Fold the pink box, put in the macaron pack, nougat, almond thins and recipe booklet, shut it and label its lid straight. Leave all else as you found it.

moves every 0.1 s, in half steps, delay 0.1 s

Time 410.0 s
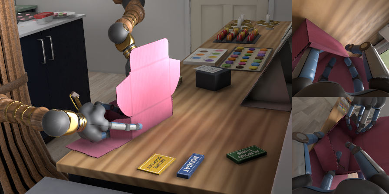C520 R462644584556534576580499441155t500420679i532505689m501595679r488506683e343616598 L501634621551580468554499584050t500535679i538497680m500465679r466499679e478561745

Rt500510501 L504514512508502504500i511532500r511501495
Rt500513500 L502512510507500503500
Rt500515499 L501508509507500503500i510530499
L500506507i509529499
L501506509506500501500i508528499
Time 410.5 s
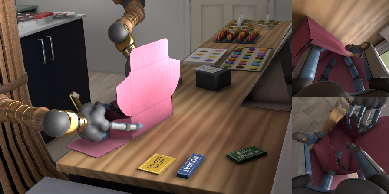C520 R462644584556534576581499441155t500421679i532505689m501595679r488506683e343616598 L501634620550581469553500585050t500535679i539502680m500465679r468502678e478561744

Rt500503500 Li506526498r507497497
Rt500504500 Li505524498r501498500
Rt500506499 L505504511i505523498r493499503
Rt500510499 Li505522498r491500504
Rt500497500 Li504521498
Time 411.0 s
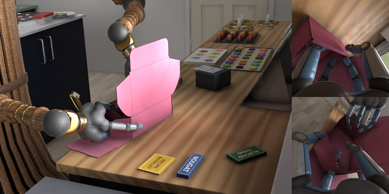C520 R463644584556534576580499441155t500420678i532505689m501594679r488505683e343616598 L500634620549582469552500585050t500535679i538506680m500465679r471500677e478561743

Rt500492501 Li503521498
Rt500489501 Li503520498
Rt500491500 Li502519498
Rt500499500 Li501518498
Rt500504500m499493500 Li501517498
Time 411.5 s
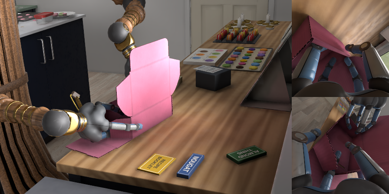C520 R463644584557534575580499440165t500409679i532505689m501593680r488504683e343616598 L500634620549582470553500585050t500535679i538505680m500465679r466500679e478561743

Li500516498
hold
Li499515498
Li499514498
Li499513498
Li498512498
Li498511498
L504500509501498494500i498511499r499501500
L501498512495492486500i497510499
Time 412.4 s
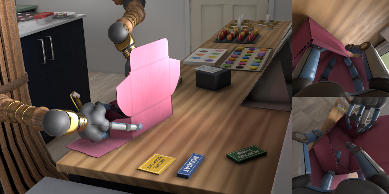C520 R463644584557534575580499440161t500413679i532505689m501593679r488504683e343616598 L500634620549582470553500585050t500535679i537504679m500465679r466499679e478561743

L499498513493486483500
L501498512494482485500i497510498
L502500510496476488500i497510498
L504500509500470493500i496510497
L505500507503468498500
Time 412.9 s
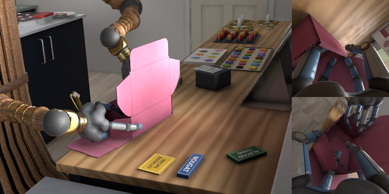C520 R463644584557534575580499440160t500413679i532505689m501593679r488504683e343616598 L500633622561574473540501592050t500535679i537501680m500465679r465500679e474569743

L506500505504468502500i495511497
L509502506507468507500
L510504508510470515500
L512504506514474520500i494511498e504500451
L512504504515480521500
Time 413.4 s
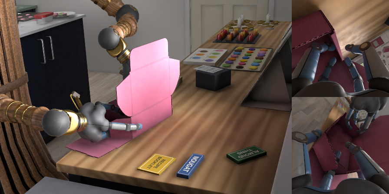C520 R463644584557534575580499440160t500413679i532505689m502593679r488504683e343616598 L502634623561579493512499599050t500535679i536500679m500465679r465500679e470576731

L512504504516486523500i495512498
L511506505516488523500
L511504505513490518500
L508502504511496512500i496513498
L505502504507500507500r500499500
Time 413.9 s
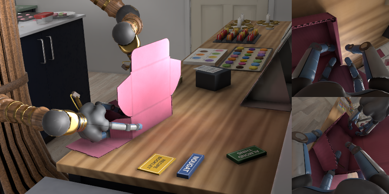C520 R463644584557534575580499440160t500413679i532505689m502593679r488504683e343616598 L503636623543590510499489599050t500535679i535499678m500465679r465501679e471574720

hold
hold
L500500507502500496500
L499500508499502491500
L497498510495506486500i495514498
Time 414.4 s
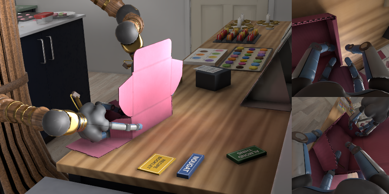C520 R463644584557534575580499440161t500413679i532505689m502593679r488504683e343616598 L503636623541591512498488599050t500535679i535499679m500465679r465500679e471574718

L495496511492510481500
L494494509491512477500
L496494508492516474500
L495496506492520474500e504492544
L495498506491524477500
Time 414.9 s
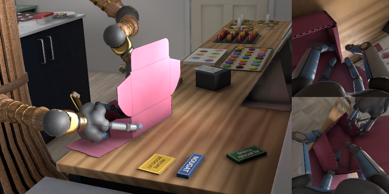C520 R463644584557534575580499440161t500413679i532505689m501593679r488504683e343616598 L502634623557582499507497600050t500535679i536500679m500465679r465500679e470576727

L497498507496530483500
L499500506498532490500i492511497
L501500504499532496500
L501498502501532502500
L501496502502532503500i492510497
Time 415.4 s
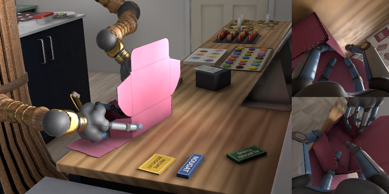C520 R463644584557534575580499440161t500413679i532505689m501593679r488504683e343616598 L500634622564574477533501594050t500535679i536502679m500465679r465500679e472572740

L500496500502530503500i492509497
L501498502502520503500
L502498503i493507497
hold
Li495506497
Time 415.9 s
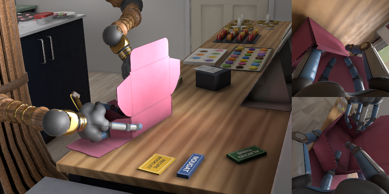C520 R463644584557534575580499440161t500413679i532505689m502593679r488504683e343616598 L499633621555576465551502586050t500535679i534503679m500465679r465500679e475565747

hold
L504502502i495505497
L504504502i496505497
L502506503i496504498
L502506503501498502500
L501506502
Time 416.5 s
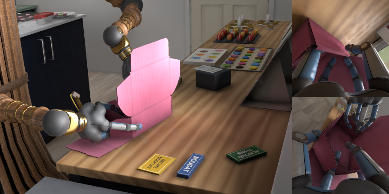C520 R463644584557534575580499440161t500413679i532505689m502593679r488504683e343616598 L499634621555576466552501586050t500535679i533502678m500465679r465500679e475565747

Rt500503499 L501506502i498504499
Rt500505499 L503508500
L503510500501498502500i500503500r501501500
L504512502502498503500
Rt500503501 L504514502i501502500
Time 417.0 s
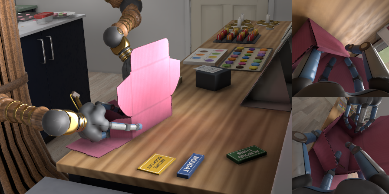C520 R463644584557534575580499440160t500414678i532505689m501594679r488505683e343616598 L499635622555576466551502586050t500535679i532502677m500465679r464499679e474566747

Rt500501502 L502516503502498503500i502502501
L501518502r502502500
L503518500i503502501r503502500
Li504502502r504503501
Li505502502
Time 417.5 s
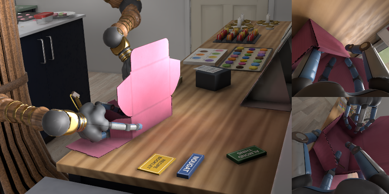C520 R463644584556534575580499440161t500413680i532505689m501594679r488505683e343616598 L499635622555576466550502587050t500535679i531501677m500465679r463499678e474566747

Li505501502r505503501
Li505501501
Rt500490500m500502502r500501500 Li505501501r505503500
Rt500493501m500506500r500501500 Li505501501r505504500
Rt500493501m500508499r499500500 Lr505504500
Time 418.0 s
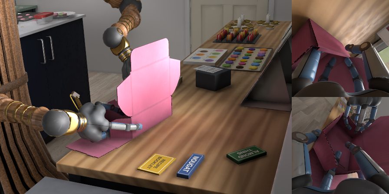C520 R463644584556534575580499440164t500411680i532505689m502595679r489505683e343616597 L499635622555576466550502586050t500535679i534501679m500465679r464499679e474567747

Rt500493500m500510498 Li504500501
Rt500491499 Lr505504501
Rt500491499m500506500
Rt500491499m500505500 Lr506504501
Rt500492498m500505499 Li502500501
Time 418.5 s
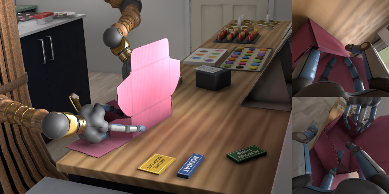C520 R462645584557532576580499440190t500397680i532505689m501607678r498505679e343616598 L499635622556576466550502586050t500535679i536501679m500465679r465499679e474566747

Rt500491498m500505499 Lr505504500
Rt500491497m500504499
Rt500492497 Li501499500
Rt500492497
Lr505505499
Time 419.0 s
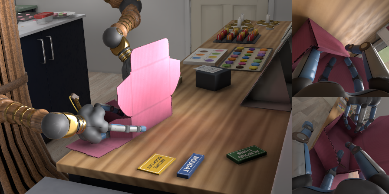C520 R462645584557532576580499440195t500383676i532505689m501614677r498505679e343616598 L499635622556576466550502586050t500535679i536500680m500465679r465499679e474567747

Li501500500
R500498500500500500500
R500494497502500499500 Lr507504499
R500490497507500495500r493500503 Li500500499
R500484497 Lr508503499
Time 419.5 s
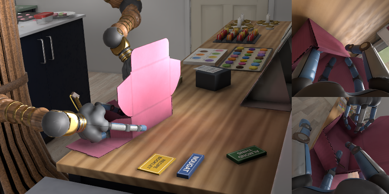C520 R463644583557533575580499440195t500377674i532505689m501614677r492505682e343616598 L499635621555576466550502586050t500535679i536500679m500465679r464500679e474566747

R500482497 Lr508503498
R495488489t500501500m499500500
R485496479t500502501m499501500 Li501500501
R474500467 Lr509502498
R469498459 Li501500501
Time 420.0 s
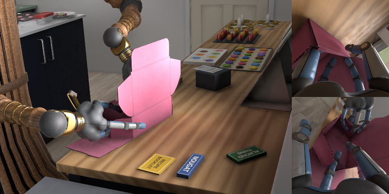C520 R461641580557530576580499440195t500378674i532505689m501614677r488505683e343616596 L500635621555576466550502586050t500535679i534500678m500465679r463501679e474566747

R465494454t500501500 Lr510502498
R461492451
R458488451 Lr510501498
R460484453 Lr511501497
R462480456
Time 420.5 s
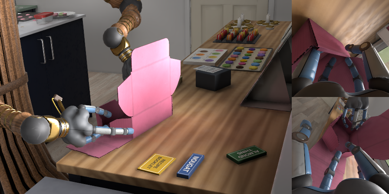C520 R451639567558530576580499440195t500380675i532505689m500615677r488505683e342615592 L499635621556576466550502586050t500535679i535500679m500465679r463501679e474566747

R465476461
R468470469 Lr512501497
R470462475
R471452479e487496482 Lr513500497
R472444481
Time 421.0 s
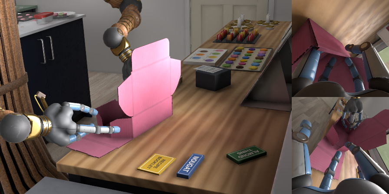C520 R442631557558530576580499440195t500379675i532505689m500615677r488505683e340614588 L500635621556576466550502587050t500535679i535500679m500465679r463501679e474567747

R477440482
R482440485 Lr513500496
R485450493 Lr514500496
R490466500
R494482502 Lr514499495
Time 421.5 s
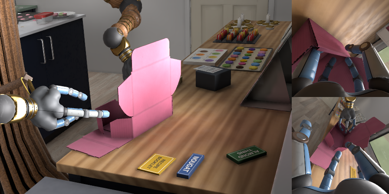C520 R435616552557531576580499440195t500379675i532505689m500615677r488505683e338613584 L500635622556576466550502587050t500535679i535500679m500465679r463501680e474567747

Lr515499495
hold
Li501501500
hold
Lr516499495
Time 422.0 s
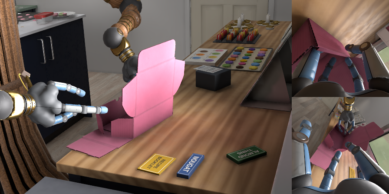C520 R435614552557530576580499440195t500379675i532505689m500615677r488505683e337613583 L500635622556576466550502587050t500535679i535500679m500465679r464501679e474567747

hold
R501500502
Lr516498494
hold
Lr517498494
hold
Rt500501501i504500501r495500502 Li500500499
Ri524499502m500498501r471499507 Lr517498494
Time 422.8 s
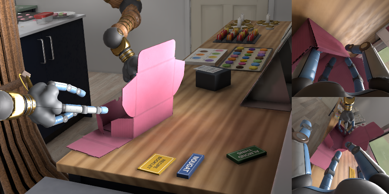C520 R435614552557530576580499440195t500379675i532505689m500615677r488505683e337613583 L500635622556576466550502587050t500535679i535500679m500465679r464500679e474567747

Rt500505502i545497500m500497501r445497507
Rt500508503i567496491m500496502r423496499 Lr518498494
Ri551496491m500496502r432496492 Li500500501
hold
Ri518499493r477499492
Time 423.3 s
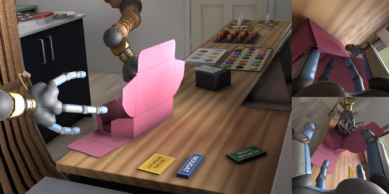C520 R435614552557530576580499440195t500387678i597500684m500611679r408501686e337613583 L500635622556576466550502587050t500535679i535500679m500465679r464500679e474567747

Rr488500495
Lr519499493
hold
Rt500502500
Re488496489
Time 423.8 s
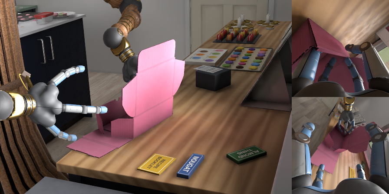C520 R435614552557530576580499440195t500388678i610500679m500610679r391500679e337613583 L500635622556576466550502587050t500535679i535500679m500465679r464500679e474567747

Re479496483 Li499501500
Re477496482 Lr520499493
R501498502e479494483
Re477492482 Li500501500
R498498501e476492480
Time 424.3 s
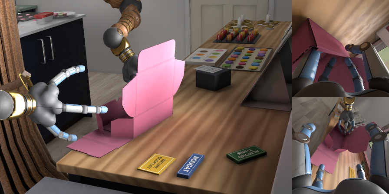C520 R435614552557530576580499440195t500390679i610500679m500610679r391500679e333612580 L500635622556576466550502587050t500535679i535500679m500465679r464500679e474567747

Re472492478
Re470490475
Re470488475 Lr520500492
Re469486473 Lr521500492
Re468484469
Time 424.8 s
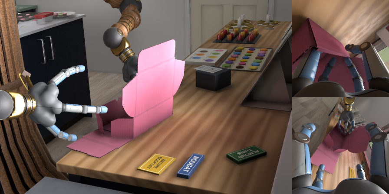C520 R435614552557530576580499440195t500390679i610500679m500610679r391500679e325609574 L500635621556576466550502587050t500535679i535500679m500465679r464500679e474567747

Re466482465
Re465478464
Re465476464 Li500500499r521499492
Re466474462
Re468472461
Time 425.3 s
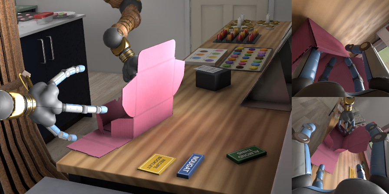C520 R435614552557530576580500440195t500390679i610500679m500610679r391500679e315604565 L500635621556576466550502587050t500535679i535500679m500465679r464500679e474567747

Re470470460
Re470468457
Re470464457 Lr521499491
Re474464460
Re477462460 Li500500501r522499491
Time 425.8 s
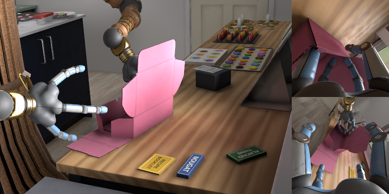C520 R435614552557530576580500440195t500390679i610500679m500610679r391500679e306595554 L500635621556576466550502587050t500535679i535500678m500465679r465500679e474567747

Re480460458
Re482458457
Re483458458
Re487458460
Re490456461
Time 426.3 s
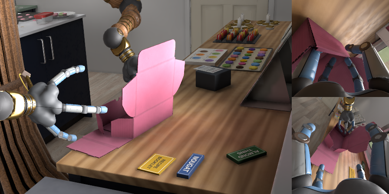C520 R435614552557530576580500440195t500390679i610500679m500610679r391500679e300584542 L500635621556576466550502587050t500535679i535500679m500465679r465500679e474567747

Re491456460
Re494456460 Li499501500
Re498454462
Re499454464
Re503454466
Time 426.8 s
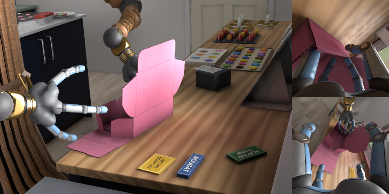C520 R435614552557530576580500440195t500390679i610500679m500610679r391500679e298571531 L500635621556576466550502587050t500535679i535500679m500465679r465500679e474567747

Re506454467 Li499501499
Re506454467
R500500503e510456469
Rt500503500i498500500m500498500r502500500e509458471 L495516503
R498498501496500498500t500506500i495500500m500495500r505500500 L494510502
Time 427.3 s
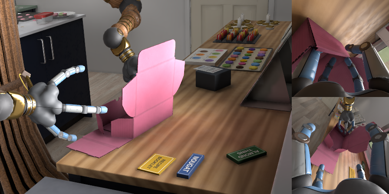C520 R435614552557530576580499440195t500390679i610500679m500610679r391500679e299558522 L500635621556576466550502587050t500535679i534500679m500465679r465500679e474567747

R497498502494500495500 L493502500
R494496502493498490500t500504500i496500499m500496499r504500499 L492492499503500508500i500501500
R492498503489498488500t500503500i496500499m500496499r504500499e492504506 L492486499i501500500r519499492
R490500502488498486500t500503500i495500500m500496500r504500500 L496472501r501500500
R488498504487496485500t500503500i494500500m500495500r505500500 L496458501r485501506
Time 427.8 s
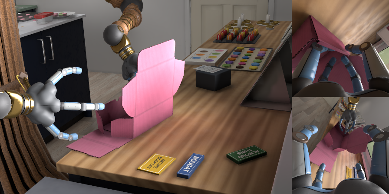C520 R434614552559531575580489441184t500398679i602500678m500602679r398500679e297556521 L499633621554578467550502587050t500535679i534501679m500465679r485499671e475566746

R489498505487496485500t500503500i494500500m500495500r505500500 L492446496i500499500r482501507
R488500504485498486500t500503500i494500500m500495500r505500500 L487440492501498502500r486500505
R485500503485498486500t500503500i494500500m500495500r505500500 L488448489500494510500
R483500504487496485500t500503500i494500500m500495500r505500500 L488464489499490520500
R485500506487496485500t500503500i494500500m500495500r505500500e485510513 L482474488498488526500
